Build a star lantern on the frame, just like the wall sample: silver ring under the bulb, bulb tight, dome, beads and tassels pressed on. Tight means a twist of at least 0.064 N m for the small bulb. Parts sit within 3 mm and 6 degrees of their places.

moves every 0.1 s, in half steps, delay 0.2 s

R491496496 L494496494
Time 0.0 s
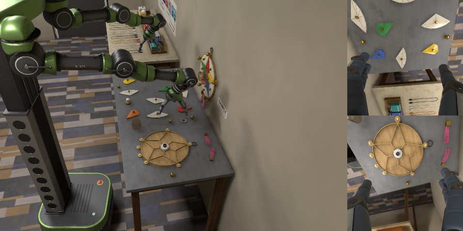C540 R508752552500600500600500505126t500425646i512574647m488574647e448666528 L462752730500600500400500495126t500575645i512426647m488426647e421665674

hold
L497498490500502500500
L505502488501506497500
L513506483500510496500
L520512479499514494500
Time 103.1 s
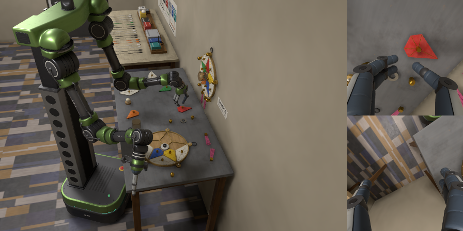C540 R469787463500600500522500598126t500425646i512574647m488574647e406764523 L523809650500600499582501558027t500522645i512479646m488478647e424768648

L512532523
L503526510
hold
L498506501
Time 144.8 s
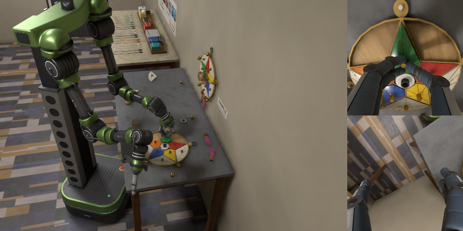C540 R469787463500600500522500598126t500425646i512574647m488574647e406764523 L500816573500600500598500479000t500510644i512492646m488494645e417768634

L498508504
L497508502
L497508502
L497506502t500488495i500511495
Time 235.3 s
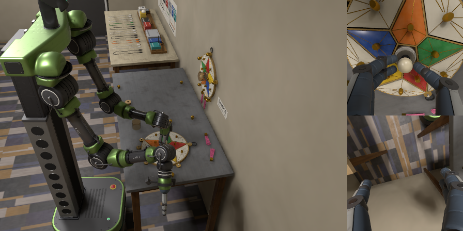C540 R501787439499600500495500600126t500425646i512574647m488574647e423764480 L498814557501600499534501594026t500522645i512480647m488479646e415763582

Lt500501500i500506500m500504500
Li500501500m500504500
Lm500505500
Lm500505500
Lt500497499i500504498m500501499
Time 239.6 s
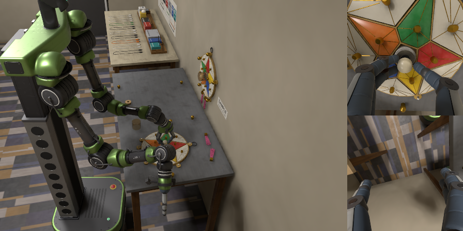C540 R501787439499600500495500600126t500425646i512574647m488574647e423764480 L498814557499600499598501518028t500524645i512479647m488480646e403769591

Lt500501500
hold
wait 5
L498500501500492500500
L498500501500470500500
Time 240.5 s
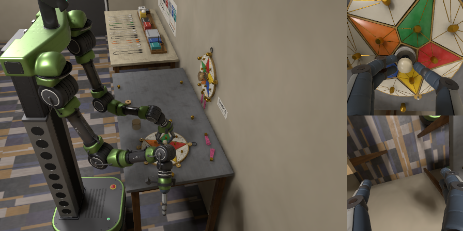C540 R500787439499600500495500600126t500425646i512574647m488574647e423764480 L498814557499600499598501518031t500524645i512476646m488477646e403769591

L498498501500446500500
L497498502500430500500
L498498501500424500500
L498498501500422500500
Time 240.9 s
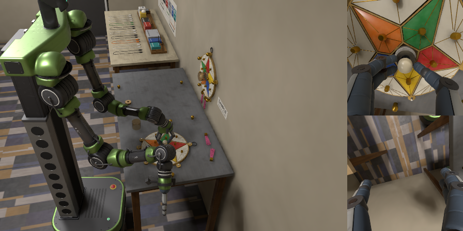C540 R500787439499600500495500600126t500425646i512574647m488574647e423764480 L498814557499600498591501542031t500524645i512476646m488477646e405768589

L498498501500422500500
L498498501500422500500
L498498501500422500500
L498498501501430502500
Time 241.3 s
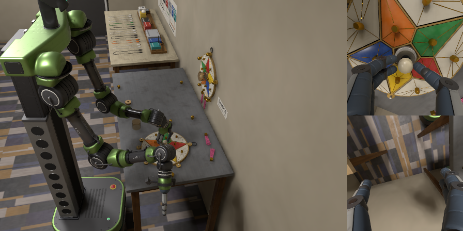C540 R501787439499600500495500600126t500425646i512574647m488574647e423764480 L498814557501600498557502582031t500524645i512476646m488477646e410766585

L498498501501454502500
L499498503
L499498503500494500500
hold
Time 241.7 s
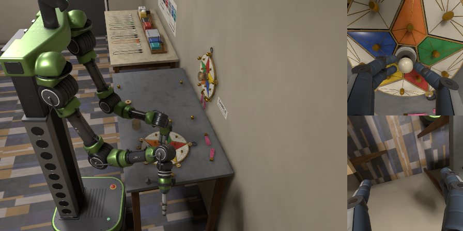C540 R501787439499600500495500600126t500425646i512574647m488574647e423764480 L498814557501600498535501594031t500524645i512476646m488477646e415763582

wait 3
Lt500496500i500504500m500504500
L497500502
Lt500496500i500504500m500504500
Lt500496500i500504500m500505500
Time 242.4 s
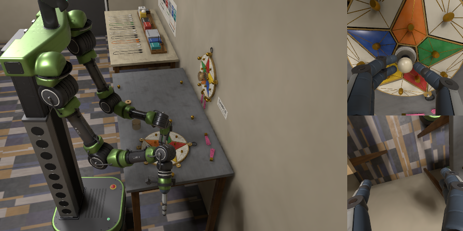C540 R501787439499600500495500600126t500425646i512574647m488574647e423764480 L498814557501600498534501594028t500523645i512478646m488479646e415763582

Lt500501500i500504500
Li500504500m500504500
Li500505500m500499500
Lt500498500i500501500m500501500
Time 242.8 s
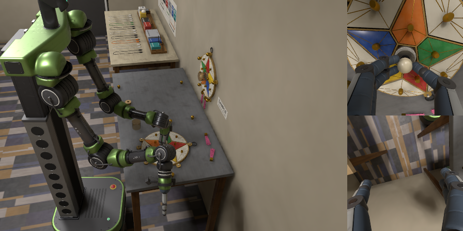C540 R500787439499600500495500600126t500425646i512574647m488574647e423764480 L498814557501600498534501594022t500522645i512483647m488483647e415763582

Lt500494499i500502499m500503499
Lm500504499
Lm500503499
hold
hold
L498498501
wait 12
L498498501500508500500
L498498501500530500500
L498500501500554500500
L498500501500572500500
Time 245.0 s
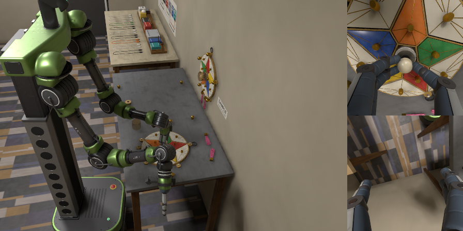C540 R501787439499600500495500600126t500425646i512574647m488574647e423764480 L498814557500600498537501593020t500520646i512483646m488483647e414764583

L498498501500578500500
L497498502499578498500
L497500502499576498500
L497500502499576498500t500495498i500503499
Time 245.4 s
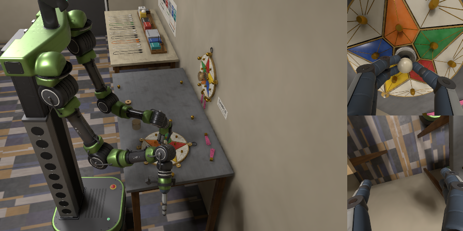C540 R500787439499600500495500600126t500425646i512574647m488574647e423764480 L498814557499600498575502566020t500521646i512483646m488484646e409766586

L497500502499578498500m500504499
L498498501499570498500t500494498i500504499
L498498501499546498500
Li500503499
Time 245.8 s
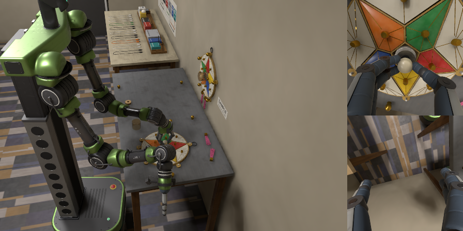C540 R501787439499600500495500600126t500425646i512574647m488574647e423764480 L498814557499600499595502532020t500521645i512483646m488484646e404768590

L498498501500506500500t500496499i500502499m500503499
hold
hold
Lt500497499m500502499
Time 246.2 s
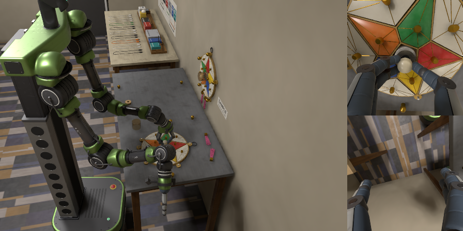C540 R500787439499600500495500600126t500425646i512574647m488574647e423764480 L498814557499600499598501517020t500520645i512483646m488484647e403768590

Lt500499500i500501500m500501500
Lt500501500i500499500m500499500
Lt500503500i500497500m500498500
Lt500504500i500496500m500496500
hold
Lt500501500i500497500m500495500
Li500498500
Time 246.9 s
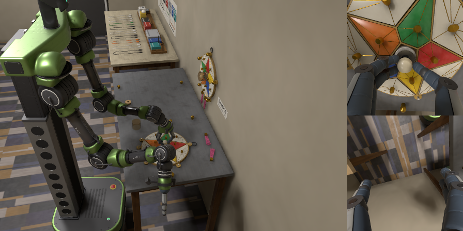C540 R500787439499600500495500600126t500425646i512574647m488574647e423764480 L498814557499600499598501517027t500524645i512479646m488480647e403768590

Li500498500
hold
hold
hold
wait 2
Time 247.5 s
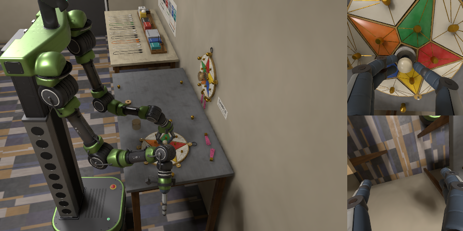C540 R500787439499600500495500600126t500425646i512574647m488574647e423764480 L498814557499600499598501517030t500524645i512477646m488477647e403768590

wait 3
L498500501500492500500
L497500502500470500500
L497498502500446500500
L498498501500430500500
L500498500500424500500
L500498500500422500500
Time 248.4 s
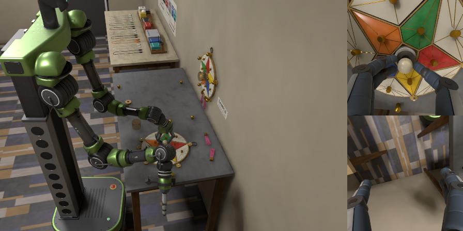C540 R500787439499600500495500600126t500425646i512574647m488574647e423764480 L497814557499600498593502537030t500524645i512477646m488477647e405768589

L498498501500422500500
L498498501500422500500
L498498501500422500500
L498498501500430500500
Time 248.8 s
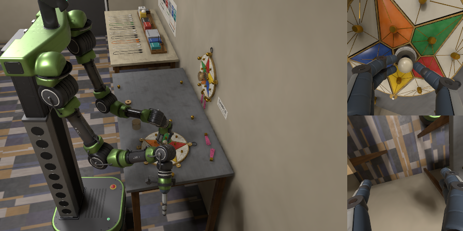C540 R501787439499600500495500600126t500425646i512574647m488574647e423764480 L498814557500600498567502574030t500524645i512477646m488477647e411765585

L499498503502454499500
L498498504501478502500
hold
L497498502
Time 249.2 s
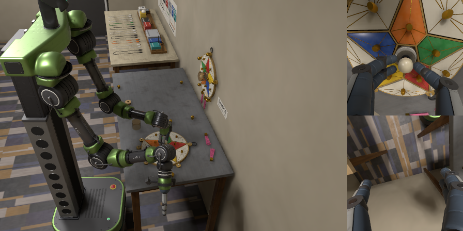C540 R501787439499600500495500600126t500425646i512574647m488574647e423764480 L498814557501600498535501594030t500524645i512477646m488477647e415763582

hold
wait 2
Lt500495500i500505500m500505500
hold
Lt500495500m500505500
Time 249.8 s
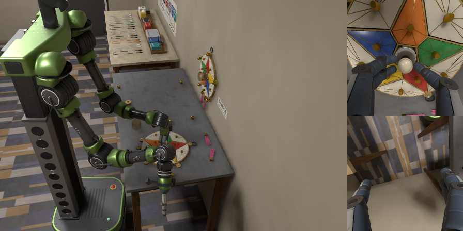C540 R500787439499600500495500600126t500425646i512574647m488574647e423764480 L498814557500600498534502594030t500524645i512477646m488477647e415763582

Lt500501500i500505500m500505500
Li500505500m500505500
Lm500505500
Lt500497499i500501499m500501499
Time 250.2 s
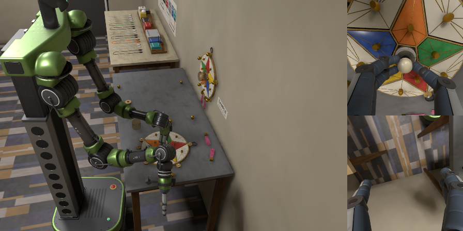C540 R501787439499600500495500600126t500425646i512574647m488574647e423764480 L498814557500600498534502594022t500522646i512483647m488483647e415763582

Lt500493498i500502498m500503498
L499500503t500491497i500503498m500504498
Lt500492498i500504499
hold
hold
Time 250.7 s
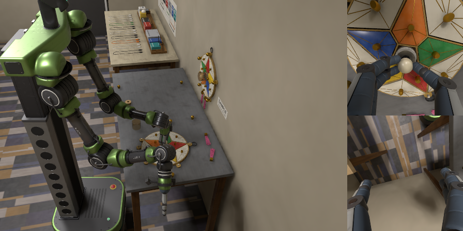C540 R501787439499600500495500600126t500425646i512574647m488574647e423764480 L498814557500600498534502594020t500520645i512483646m488484646e415763582

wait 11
L498498501499508498500
L498498501499530498500
L498498501500554500500
L498500501500570500500
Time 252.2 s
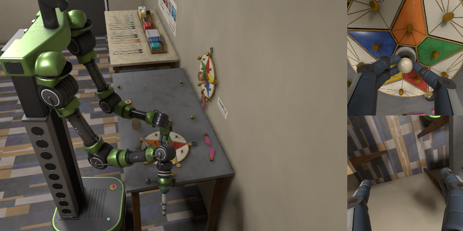C540 R501787439499600500495500600126t500425646i512574647m488574647e423764480 L498814557500600498539502592020t500520645i512483646m488484646e414764583

L498500501500576500500
L498500501499578498500
L497498502499578498500
L497498502499578498500
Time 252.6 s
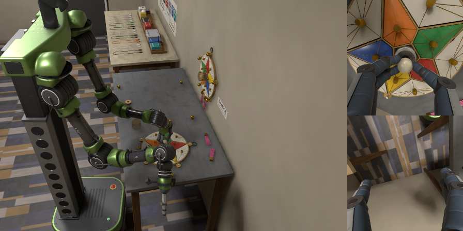C540 R500787439499600500495500600126t500425646i512574647m488574647e423764480 L498814557499600498578502562020t500520645i512484646m488484646e409766586

L497500502499578498500
L498500501501570497500
L498498501499546498500
hold
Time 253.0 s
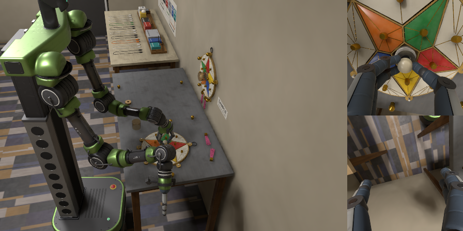C540 R501787439499600500495500600126t500425646i512574647m488574647e423764480 L498814557499600499596502527020t500520645i512484646m488484646e404768590

hold
hold
Lt500494498m500504499
Lt500498499i500502499m500502499
Lt500501500i500499500m500499500
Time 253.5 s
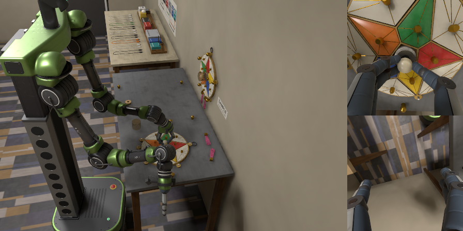C540 R500787439499600500495500600126t500425646i512574647m488574647e423764480 L498814557499600498598502518021t500521645i512483646m488483646e403768591

Lt500502500i500498500m500498500
Lt500503500i500497500m500497500
Lt500504500i500496500m500496500
Lt500503500
Lt500501500i500496500m500496500
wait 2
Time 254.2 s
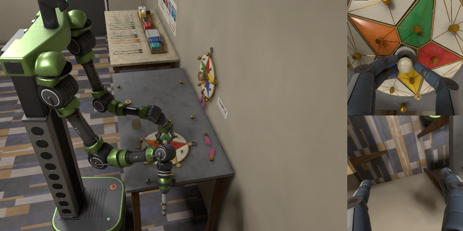C540 R500787439499600500495500600126t500425646i512574647m488574647e423764480 L498814557499600498598502518030t500525645i512478646m488478647e403768591

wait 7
L498500501500492500500
L498500501500470500500
L498498501500446500500
L498498501500430500500
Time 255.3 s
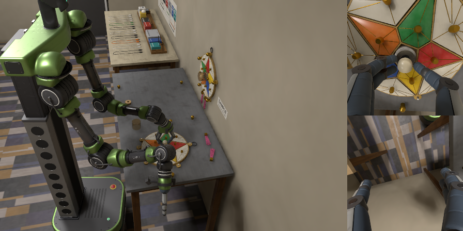C540 R500787439499600500495500600126t500425646i512574647m488574647e423764480 L498815557499600498597502523031t500525645i512477646m488477647e403768590

L498498501500424500500
L498498501500422500500
L497498502500422500500
L498498501500422500500
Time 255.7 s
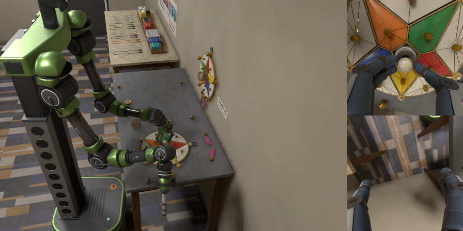C540 R501787439499600500495500600126t500425646i512574647m488574647e423764480 L498814557500600497575502566031t500525645i512477646m488477647e407767587

L499498503501422502500
L498498501501430502500
L499498503501454502500
L498498501500478500500
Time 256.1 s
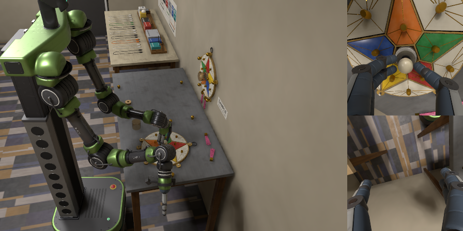C540 R500787439499600500495500600126t500425646i512574647m488574647e423764480 L498814557501600497543502590031t500525645i512477646m488477647e414764583

hold
hold
hold
hold
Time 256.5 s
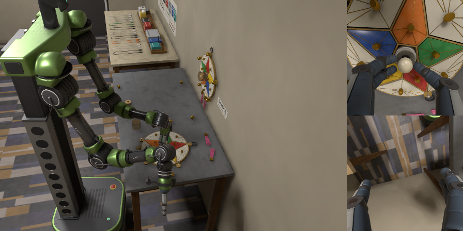C540 R500787439499600500495500600126t500425646i512574647m488574647e423764480 L498814557501600498534502594031t500525645i512477646m488477647e415763582

hold
Lt500495500i500505500m500505500
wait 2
Lt500501500i500505500m500505500
Lt500501500i500505500m500505500
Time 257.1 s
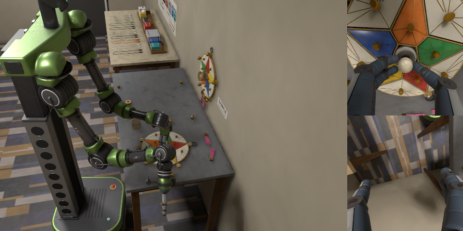C540 R501787439499600500495500600126t500425646i512574647m488574647e423764480 L498814557501600498534502594023t500521646i512481646m488481647e415763582

Lm500505500
Lt500499500i500501500m500501500
Lt500495499i500502499m500502499
L498500504t500492498i500504498m500504498
hold
Li500505498m500505498
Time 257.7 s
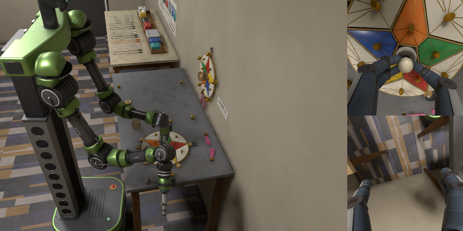C540 R500787439499600500495500600126t500425646i512574647m488574647e423764480 L498814557501600498534502594020t500521646i512484647m488484647e415763582

Lt500493498
hold
Lt500494498
Lt500495498i500504499m500503499
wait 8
L498498501500508500500
L498498501500530500500
L498500501500556500500
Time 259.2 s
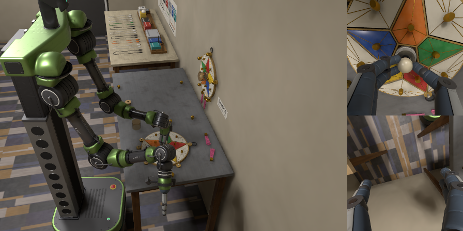C540 R501787439499600500495500600126t500425646i512574647m488574647e423764480 L498814557501600498535502594020t500521645i512483646m488484646e415763582

L497500502500564500500
L497498502501546497500m500504499
hold
Lt500494499i500505499m500505499
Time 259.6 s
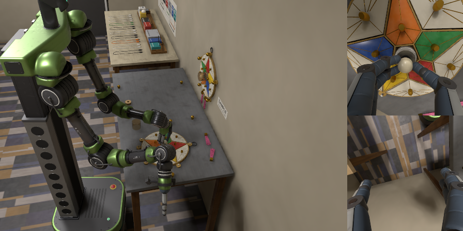C540 R500787439499600500495500600126t500425646i512574647m488574647e423764480 L498814557500600498563502577020t500521645i512484646m488484646e411765585

L498498501500500500500m500504499
Lt500495499i500504499m500503499
hold
Lt500497499i500502499m500502499
Lt500499500i500501500m500501500
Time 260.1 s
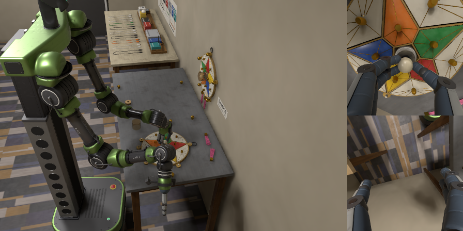C540 R501787439499600500495500600126t500425646i512574647m488574647e423764480 L498814557500600498564502577020t500521646i512484647m488484647e410766585

Lt500501500i500499500m500499500
Lt500503500i500498500m500498500
Lt500504500i500496500m500496500
Lt500504500i500496500m500496500
Lt500502500i500495500m500494500
Lt500499500
hold
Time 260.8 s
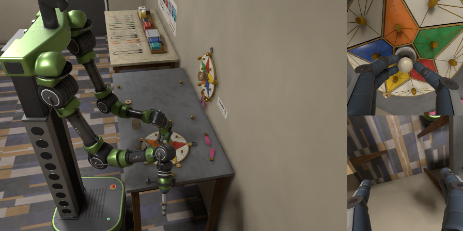C540 R501787439499600500495500600126t500425646i512574647m488574647e423764480 L498814557500600498564502577029t500526646i512479647m488480647e410766585

Lt500499500
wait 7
Lt500494500i500505500m500505500
hold
Li500505500m500505500
Lt500500499i500506500m500505500
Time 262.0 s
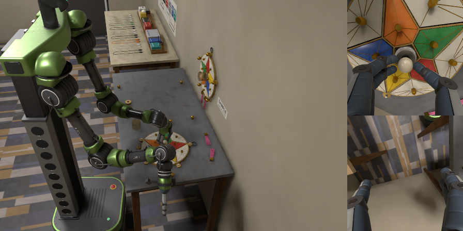C540 R501787439499600500495500600126t500425646i512574647m488574647e423764480 L498814557500600498564502577025t500521646i512480647m488480647e410766585

L497500502i500505500m500505500
Li500501500m500505500
Li500502500m500501500
Lt500495499i500504499m500502499
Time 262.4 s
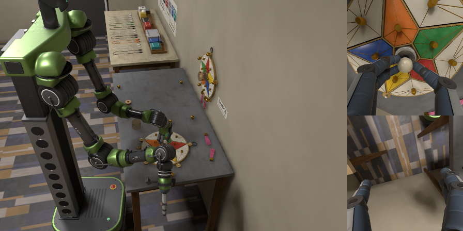C540 R500787439499600500495500600126t500425646i512574647m488574647e423764480 L498814557500600498564502577022t500522645i512483647m488484647e410766585

Lt500494498i500505498m500503498
hold
Lt500495499
hold
hold
hold
hold
hold
Lt500495498m500504499
hold
Lt500494498i500505498
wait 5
Li500506498
hold
hold
hold
hold
L498498501500504500500
L498498501500516500500
L498498501500528500500
L498498501499536498500
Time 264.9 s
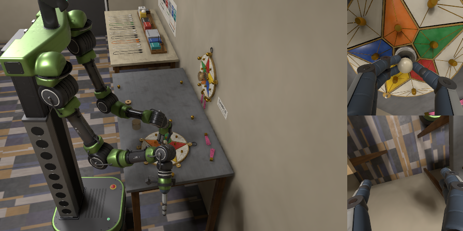C540 R501787439499600500495500600126t500425646i512574647m488574647e423764480 L498815557500600498568502574020t500521645i512484647m488484646e410766585

L497498502499538498500
L497498502499538498500
L498498501499538498500
L498498501499540498500
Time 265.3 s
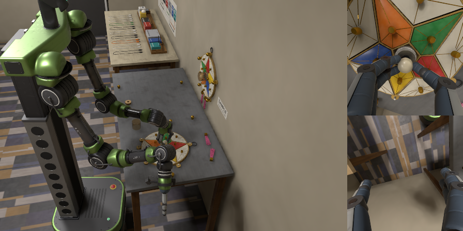C540 R501787439499600500495500600126t500425646i512574647m488574647e423764480 L498815557500600498581501559020t500521645i512484646m488484646e407767587

L498498501499540498500
L498498501499540498500
L498498501499538498500
L499498503499538498500
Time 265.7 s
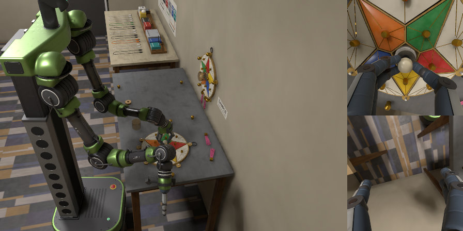C540 R500787439499600500495500600126t500425646i512574647m488574647e423764480 L498815557500600498592501538020t500521645i512484646m488484646e404768589

L499498503499534498500
L498498501502522499500
hold
L498498501500504500500
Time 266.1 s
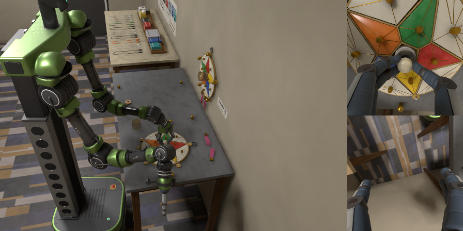C540 R500787439499600500495500600126t500425646i512574647m488574647e423764480 L498815557500600498598501519020t500521645i512484646m488484646e402769591

hold
hold
hold
Lt500496499i500504499m500503499
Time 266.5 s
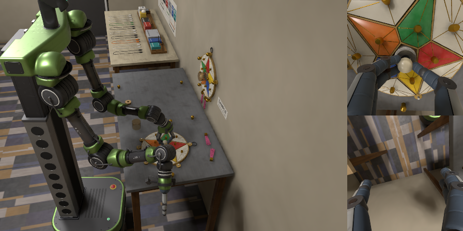C540 R500787439499600500495500600126t500425646i512574647m488574647e423764480 L498815557500600498599501517021t500521645i512483647m488484647e402769591

Lt500499500i500501500m500501500
Lt500501500i500499500m500499500
Lt500503500i500497500m500497500
Lt500504500i500496500m500496500
hold
Lt500501500i500496500m500495500
Li500497500
hold
